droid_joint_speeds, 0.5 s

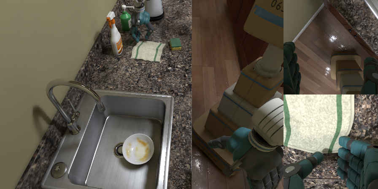R joints 1 68 71 -112 84 -153, 366 -692 923, 0 0 -100, 72 -70 0, 34, tips 0 -31 180, 43 29 183, 14 29 183, -14 29 183, -43 29 183. L joints 53 15 63 18 -114 99, 652 241 1037, 0 0 -100, 0 -100 0, 156, tips 0 97 180, 43 -93 183, 14 -93 183, -14 -93 183, -43 -93 183. Torso joints 629. Camera 974 258 1650, -32 -56 -77, -81 58 -8

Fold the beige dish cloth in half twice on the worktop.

[0.01, -0.05, -0.04, -0.05, -0.02, -0.03, 0.78, 0.000, 0.000, 0.000, 0.000, 0.000, 0.000, 0.000, 0.000, 0.000, 0.000, 0.000, 0.000, 0.000, 0.000, 0.000, 0.00, 0.00, 0.00, 0.00, 0.00, 0.00, 0.00, 0.000, 0.000, 0.000, 0.000, 0.000, 0.000, 0.000, 0.000, 0.000, 0.000, 0.000, 0.000, 0.000, 0.000, 0.000, 0.000]
